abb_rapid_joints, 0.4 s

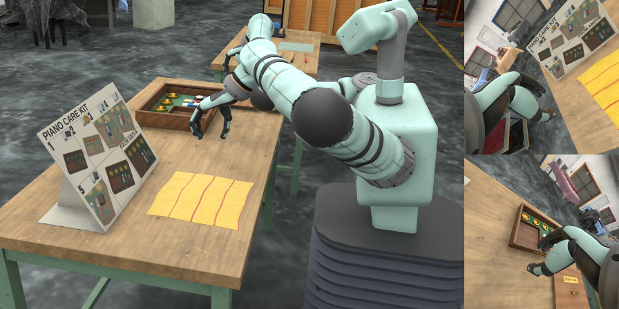R joints 96 2 74 102 -16 -123 -3, 526 -438 255, -1 0 -100, 90 -44 -1, 38, tips 13 14 105, 18 65 105, 3 65 105. L joints 135 83 -95 126 -119 95 -129, 446 198 303, 0 0 -100, -99 -15 0, 38, tips 12 -14 104, 18 -64 105, 4 -65 105. Torso joints 220. Base. Camera 224 1110 725, 17 -88 -45, -98 -21 4
T_ROB_R: MoveAbsJ [96.3,1.7,73.7,102.3,-16.1,-123.0,-3.3], vmax, fine, tool0;
T_ROB_R: g_MoveTo 38.0;
T_ROB_R: Set_thumb [12.6,14.3,104.5];
T_ROB_R: Set_index [17.9,64.8,105.1];
T_ROB_R: Set_middle [3.3,65.1,105.4];
T_ROB_L: MoveAbsJ [134.8,82.8,-94.6,125.9,-119.1,95.4,-129.3], vmax, fine, tool0;
T_ROB_L: g_MoveTo 37.7;
T_ROB_L: Set_thumb [12.3,-14.2,104.1];
T_ROB_L: Set_index [17.7,-64.1,105.3];
T_ROB_L: Set_middle [3.5,-64.7,104.9];
Set_torso [220.4];
Set_base [0.0,0.0,0.0];

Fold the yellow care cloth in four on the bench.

T_ROB_R: MoveAbsJ [93.4,-3.4,66.1,97.9,-9.0,-126.4,7.5], vmax, fine, tool0;
T_ROB_R: Set_thumb [12.7,13.8,105.1];
T_ROB_R: Set_index [17.9,64.9,105.1];
T_ROB_R: Set_middle [3.3,65.2,105.6];
T_ROB_L: MoveAbsJ [131.6,78.2,-96.3,124.4,-120.9,90.2,-125.3], vmax, fine, tool0;
T_ROB_L: Set_thumb [12.3,-14.0,104.1];
T_ROB_L: Set_index [17.7,-64.3,105.3];
T_ROB_L: Set_middle [3.6,-64.9,104.9];
Set_torso [219.2];
Set_base [0.0,0.2,0.0];
